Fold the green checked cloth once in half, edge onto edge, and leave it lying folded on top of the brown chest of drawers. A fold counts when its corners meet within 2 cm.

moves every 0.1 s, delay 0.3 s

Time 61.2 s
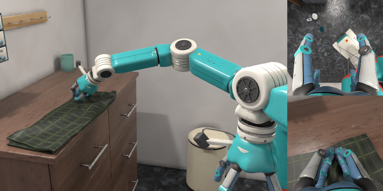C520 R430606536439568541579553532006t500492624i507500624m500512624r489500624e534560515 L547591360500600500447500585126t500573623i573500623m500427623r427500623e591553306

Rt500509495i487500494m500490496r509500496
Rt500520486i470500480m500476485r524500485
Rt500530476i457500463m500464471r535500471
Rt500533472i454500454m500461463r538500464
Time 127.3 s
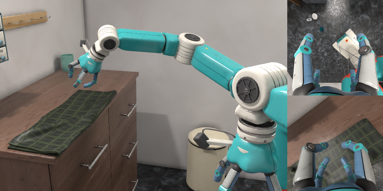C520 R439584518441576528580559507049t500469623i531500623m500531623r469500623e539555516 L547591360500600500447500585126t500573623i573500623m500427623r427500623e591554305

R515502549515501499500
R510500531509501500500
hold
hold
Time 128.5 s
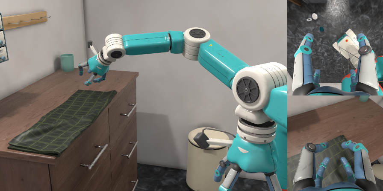C520 R442588535442567547581553525047t500470623i531500623m500530623r470500623e545551519 L547591360500600500447500585126t500573623i573500623m500427623r427500623e591554305

R482511459499493499500t500504499i493500498m500494498r506500498e479513487
R483512462499494499500t500498501i503500501m500504501r496500501
R486512468499495499500i503500501m500503501r497500501
R489514475500496499500
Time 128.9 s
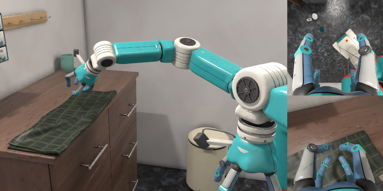C520 R433592515438568540579552533035t500475623i524500622m500524622r477500622e536559515 L547591360500600500447500585126t500573623i573500623m500427623r427500623e591554306

R492514482500497500500
R494515487499498500500
R497515493
R500514497
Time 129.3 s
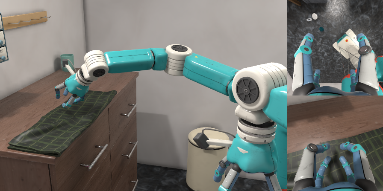C520 R427598502437569535577551538039t500474623i526500623m500526623r474500623e528564510 L547591360500600500447500585126t500573623i573500623m500427623r427500623e591554305

R501508499
hold
hold
R501502501
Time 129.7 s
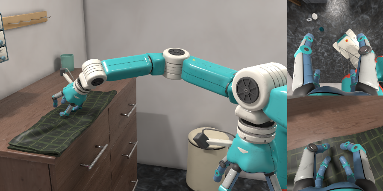C520 R425604499437570534577551539039t500474623i526500623m500526623r474500623e526566508 L547591360500600500447500585126t500573623i573500623m500427623r427500623e591554306

R500503501r498500500
R497502502r498500501
R494502504m500502501
R491502505
R491502505m500503501r497500501
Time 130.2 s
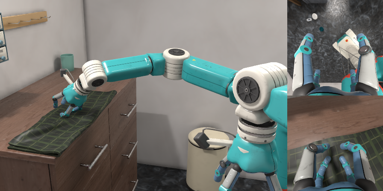C520 R425605499436570534577551539038t500474623i526500623m500525623r475500623e526567508 L547591360500600500447500585126t500573623i573500623m500427623r427500623e591554306

R491502505
R491502505m500504501r496500501
R490502505
R491502505r496500501
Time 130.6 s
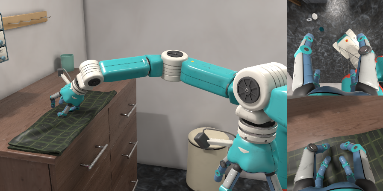C520 R422605501437570533577551539038t500474623i526500623m500525623r475500623e524568506 L547591360500600500447500585126t500573623i573500623m500427623r427500623e591554305

Rm500504501
Rm500505502r496500501
hold
Rr495500502
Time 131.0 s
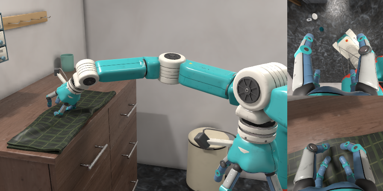C520 R419605502437570533577551538038t500474623i526500623m500525623r474500623e522570503 L547591360500600500447500585126t500573623i573500623m500427623r427500623e591554305

R499501502
R499494501m500505502
R501485500t500499500i501500500m500506501r494500501
R507476498501499501500
R513470496t500497500i503500500
R517469494500498501500t500498500m500500499r501500499
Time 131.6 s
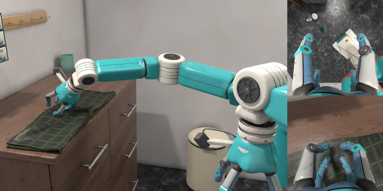C520 R418604503437570533577551539040t500473623i526500623m500527624r473500624e522570503 L547591360500600500447500585126t500573623i573500623m500427623r427500623e591554305

R520470493500497501500t500496500i504500500m500501499r500500499
R524469492500496501500
R527468491501496501500t500496500i504500500m500503500r497500500
R528468491501497501500t500496500i504500500m500503500r496500500
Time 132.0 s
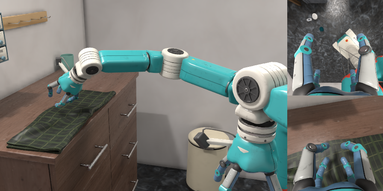C520 R423593501435569533576552540047t500471623i528500623m500531624r469500624e525565506 L547591360500600500447500585126t500573623i573500623m500427623r427500623e591554306

R528470491500497501500r497500500
R519481495
hold
R500499500
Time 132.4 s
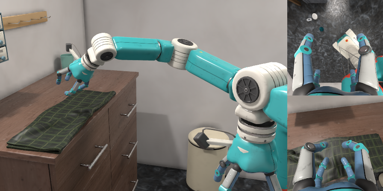C520 R434581497433567530572552545052t500467623i532500623m500533623r467500623e533558513 L547591360500600500447500585126t500573623i573500623m500427623r427500623e591554306

hold
hold
hold
hold
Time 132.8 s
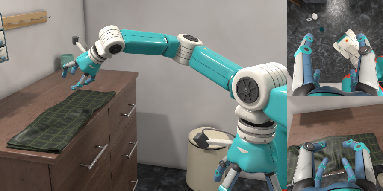C520 R438576496432567529572553546056t500465623i534500623m500534623r466500623e536555515 L547591360500600500447500585126t500573623i573500623m500427623r427500623e591554306

hold
hold
hold
hold
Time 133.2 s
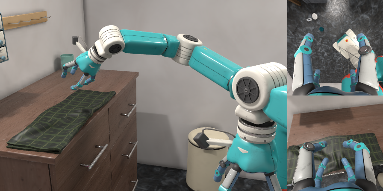C520 R438576496432567529572553546056t500465623i534500623m500534623r466500623e536555514 L547591360500600500447500585126t500573623i573500623m500427623r427500623e591554306

hold
hold
hold
hold
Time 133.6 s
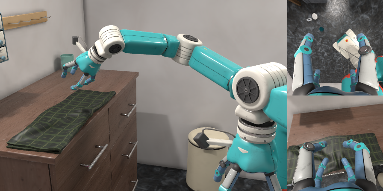C520 R438576496432567529572553546056t500465623i534500623m500534623r466500623e536555514 L547591360500600500447500585126t500573623i573500623m500427623r427500623e591554306

done
